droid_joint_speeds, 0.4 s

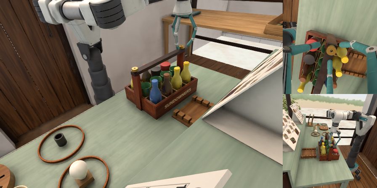R joints 91 11 -80 93 90 -100 115, 565 81 234, 0 0 -100, 83 -56 0, 56, tips 0 -34 200, 30 17 199, -30 17 200. Torso joints 388. Base. Camera 819 -732 566, -44 67 -60, 87 48 -9

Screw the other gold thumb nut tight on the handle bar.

[0.21, 0.01, -0.02, 0.00, 0.21, -0.01, 0.03, 0.64, 0.000, -0.014, 0.000, 0.010, 0.006, 0.000, -0.011, 0.006, 0.000, -0.018, 0.000, 0.000, 0.000]
